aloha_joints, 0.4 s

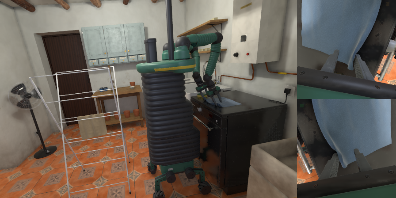R joints -13 79 6 117 -163 42 87, 412 -106 887, 41 0 -91, 91 0 41, 42. L joints 19 91 31 117 25 -55 -135, 410 103 886, 40 -1 -91, -91 -1 -40, 41. Torso joints 909. Base. Camera -341 -1262 1340, 10 96 -27, 99 -14 -10
[0.338, 1.581, 0.541, 2.050, 0.441, -0.957, -2.360, 0.38, -0.225, 1.383, 0.105, 2.049, -2.847, 0.727, 1.527, 0.38, 0.909, 0.000, 0.000, 0.000]

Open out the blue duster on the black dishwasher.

[0.407, 1.507, 0.638, 2.117, 0.559, -0.971, -2.292, 0.42, -0.163, 1.255, 0.152, 2.114, -2.779, 0.662, 1.595, 0.42, 0.909, 0.000, 0.000, 0.000]
